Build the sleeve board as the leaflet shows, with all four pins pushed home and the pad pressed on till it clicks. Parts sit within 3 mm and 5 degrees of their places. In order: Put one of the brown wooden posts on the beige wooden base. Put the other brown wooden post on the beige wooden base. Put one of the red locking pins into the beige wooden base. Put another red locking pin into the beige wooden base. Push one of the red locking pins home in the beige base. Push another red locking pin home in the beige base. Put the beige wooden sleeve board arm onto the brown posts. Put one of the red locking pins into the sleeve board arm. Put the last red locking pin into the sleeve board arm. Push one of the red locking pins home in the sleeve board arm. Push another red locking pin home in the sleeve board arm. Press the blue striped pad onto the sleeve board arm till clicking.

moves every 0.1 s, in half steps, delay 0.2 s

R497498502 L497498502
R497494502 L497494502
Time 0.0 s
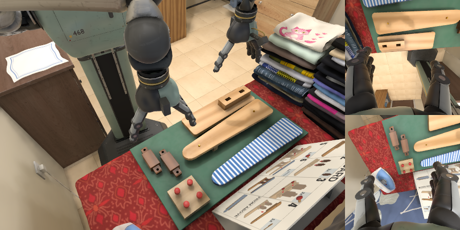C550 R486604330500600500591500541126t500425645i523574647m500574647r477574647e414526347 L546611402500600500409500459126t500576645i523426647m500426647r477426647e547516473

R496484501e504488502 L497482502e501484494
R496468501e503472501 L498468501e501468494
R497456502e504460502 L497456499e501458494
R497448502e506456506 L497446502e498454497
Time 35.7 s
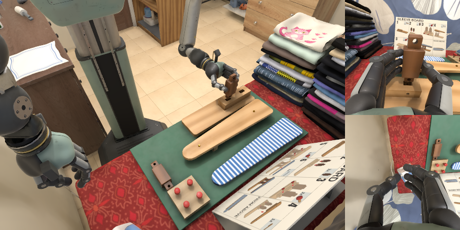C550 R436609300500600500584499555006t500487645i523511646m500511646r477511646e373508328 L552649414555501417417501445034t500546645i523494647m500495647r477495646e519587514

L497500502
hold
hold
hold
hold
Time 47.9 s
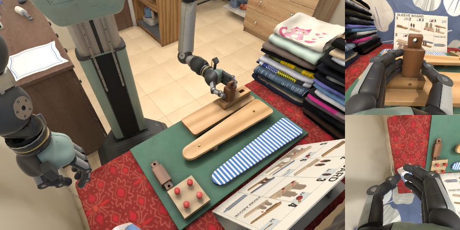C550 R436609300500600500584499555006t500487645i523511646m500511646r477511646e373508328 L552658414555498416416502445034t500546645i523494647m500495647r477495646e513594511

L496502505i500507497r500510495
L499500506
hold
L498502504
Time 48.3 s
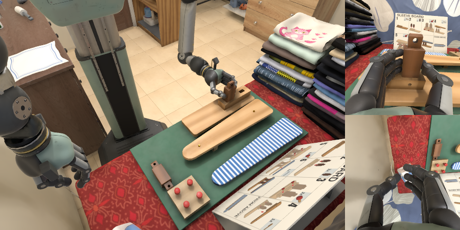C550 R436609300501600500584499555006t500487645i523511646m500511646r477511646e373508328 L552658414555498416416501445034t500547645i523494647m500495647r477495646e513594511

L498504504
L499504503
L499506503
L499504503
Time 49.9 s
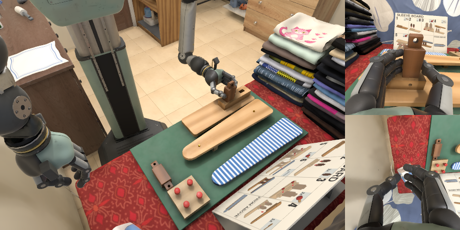C550 R436608300501600500584499555006t500487645i523511646m500511646r477511646e373508328 L552658414554498416416501446034t500547645i523494647m500495646r477495646e513594511

L499500496
L498498497
L497500499
L498502501
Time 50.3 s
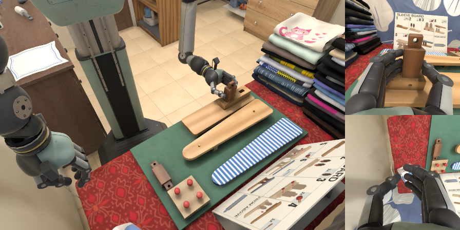C550 R436608300500600500584499555006t500487645i523511646m500511646r477511646e373508328 L552658414555499416416502445034t500547645i523494647m500495646r477495646e513594511

hold
hold
L499504498
L496502498
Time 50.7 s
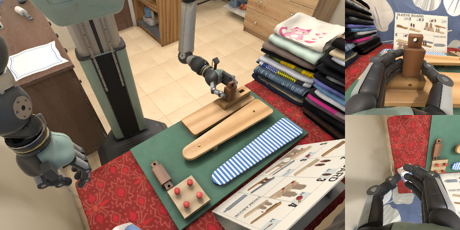C550 R436609300500600500584499555006t500487645i523511646m500511646r477511646e373508328 L552658414554498416416502446034t500547645i523494647m500495646r477495646e513594511

L493500497
L497500499
L500502500
hold
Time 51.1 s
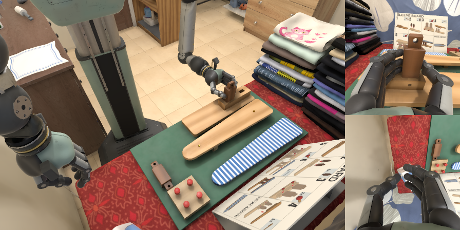C550 R436609300500600500584499555006t500487645i523511646m500511646r477511646e373508328 L552658414555498416416502445034t500547644i523494647m500495646r477495646e513594511

L498504501
hold
L499504498
L494502499
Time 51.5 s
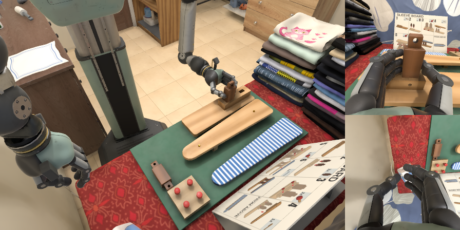C550 R436608300501600500584499555006t500487645i523511646m500511646r477511646e373508328 L552658414554498416416502446034t500547644i523494647m500495646r477495646e512594511

L493500500
hold
L494498502
hold
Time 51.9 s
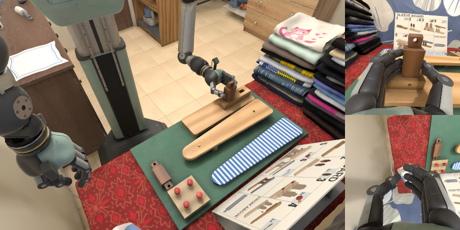C550 R436609300500600500584499555006t500487645i523511646m500511646r477511646e373508328 L552658414555498416416502445034t500546644i523494647m500495646r477495646e512594511

L497500502
L497502502
hold
L497504502
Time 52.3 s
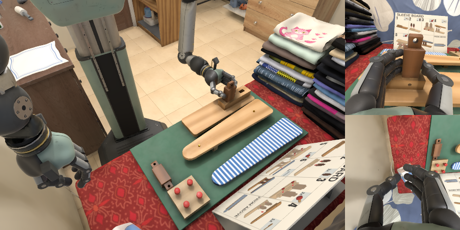C550 R436609300500600500584499555006t500487645i523511646m500511646r477511646e373508328 L552658414555498416416502445034t500547644i523494647m500495646r477495646e512594511

L496504501
L493502504
L494500506
L493500504
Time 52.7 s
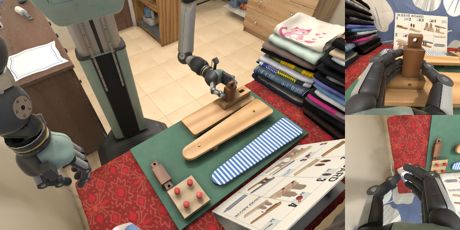C550 R436609300500600500584499555006t500487645i523511646m500511646r477511646e373508328 L552658414555498416416501445034t500547644i523494647m500495646r477495646e512594511

L494498506
L496498505
L498500504
L499502503
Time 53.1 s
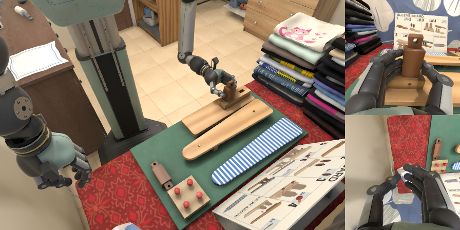C550 R436609300500600500584499555006t500487645i523511646m500511646r477511646e373508328 L551658415555498416416502445034t500547644i523494647m500495646r477495646e512594512

L499504503
L498504501
L498504504
L499504506
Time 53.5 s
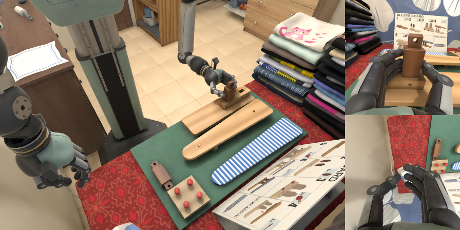C550 R436608300501600500584499555006t500487645i523511646m500511646r477511646e373508328 L552658414555498416416502445034t500547644i523494647m500495646r477495646e512594511

L500500507
L503500508
L502500506
L502498506
L501500504m500518491r500508496
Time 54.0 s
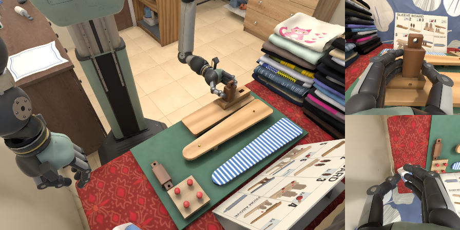C550 R436609300500600500584499555006t500487645i523511646m500511646r477511646e373508328 L552658415554498416416501446034t500547644i523494647m500495646r477495646e512594512

L501502502
L500502500
L498504501
L501504502
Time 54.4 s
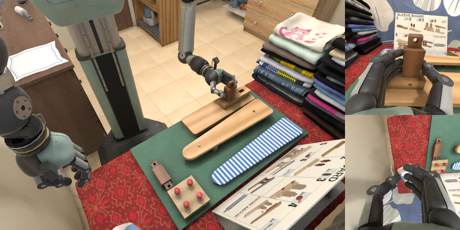C550 R436608300501600500584499555006t500487645i523511646m500511646r477511646e373508328 L552658415554498416416501445034t500547644i523494647m500495646r477495646e512594512

L503502501
L504500499
L507500500
L506498498
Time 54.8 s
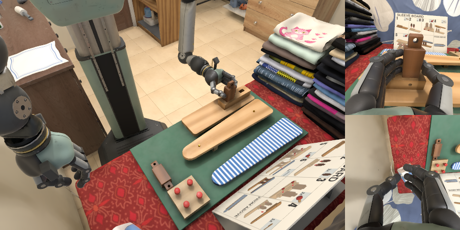C550 R436609300501600500584499555006t500487645i523511646m500511646r477511646e373508328 L552658415554498416416501446034t500547644i523494647m500495646r477495646e512594512

L502498499
L500500500
L500502500
L500502500
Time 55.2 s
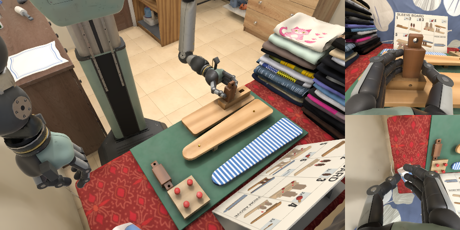C550 R436609300500600500584499555006t500487645i523511646m500511646r477511646e373508328 L552658414554499416416501446034t500547644i523494647m500495646r477495646e513594512

L500504500
L502502499
L502500496
L503500493
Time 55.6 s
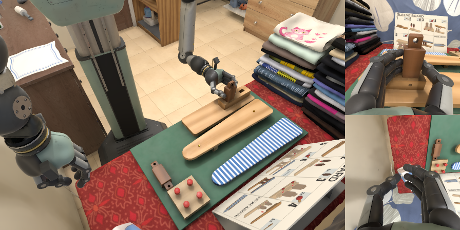C550 R436608300501600500584499555006t500487645i523511646m500511646r477511646e373508328 L552658414554498416416502446034t500547644i523494647m500495646r477495646e512594512

L503498493
L501496494
L499498498
L498500501
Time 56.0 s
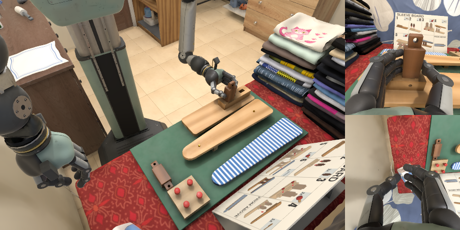C550 R436608300501600500584499555006t500487645i523511646m500511646r477511646e373508328 L552657414554499416416501446034t500547644i523494647m500495646r477495645e513594512

hold
L497502499
L499502498
L498500497
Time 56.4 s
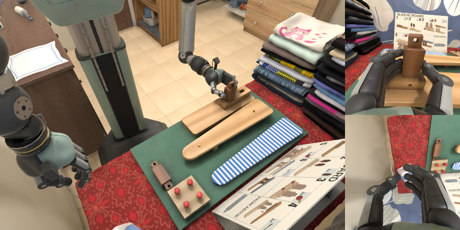C550 R436609300500600500584499555006t500487645i523511646m500511646r477511646e373508328 L552658414554499416416502446034t500547644i523494647m500495646r477495646e512594512

L497498495
L496500493i500508497r500508497
L496498493
L495496496
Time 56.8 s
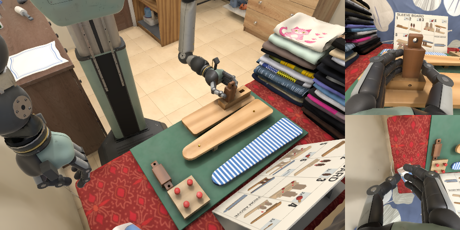C550 R436608300500600500584499555006t500487645i523511646m500511646r477511646e373508328 L552658414555499416416502445034t500547644i523494647m500495647r477495646e512594512

L496498501
L497500502
L496502501
L497502499
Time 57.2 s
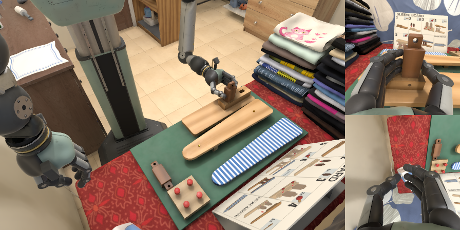C550 R436609300500600500584499555006t500487645i523511646m500511646r477511646e373508328 L552658414555499416416502445034t500546644i523494647m500495647r477494646e512594512

L497504499
L496502498
L493500497
L494500499
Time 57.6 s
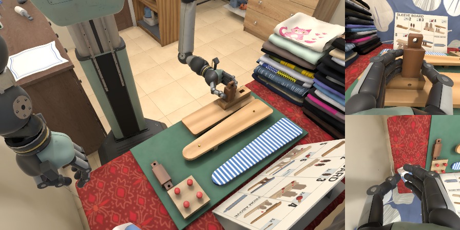C550 R436608300501600500584499555006t500487645i523511646m500511646r477511646e373508328 L552658414555498416416502445034t500546644i523494647m500495647r477494646e512594511

L497500502
L497502502
hold
L498504501
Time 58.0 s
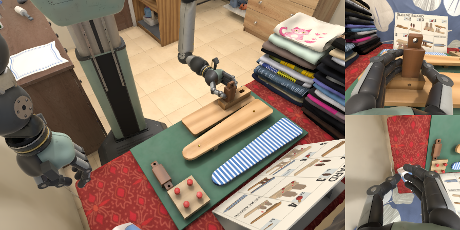C550 R436609300500600500584499555006t500487645i523511646m500511646r477511646e373508328 L552658414555498416416502445034t500546644i523494647m500495647r477494646e512594512

L496504501i500509496m500519490r500510496
L494500502
hold
L497502502
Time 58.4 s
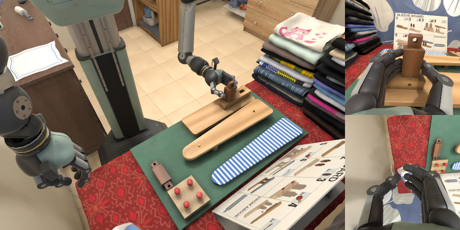C550 R436608300501600500584499555006t500487645i523511646m500511646r477511646e373508328 L552658414555498416416501445034t500546644i523494647m500495647r477494646e512594512

L497504502
L497504502
hold
L495504503
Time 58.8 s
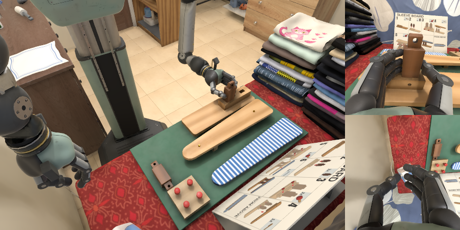C550 R436609300500600500584499555006t500487645i523511646m500511646r477511646e373508328 L552658414555498416416501445034t500546644i523494647m500495647r477494647e512594512

L493502504
L491500504
L492500506
L494498506
L496500505
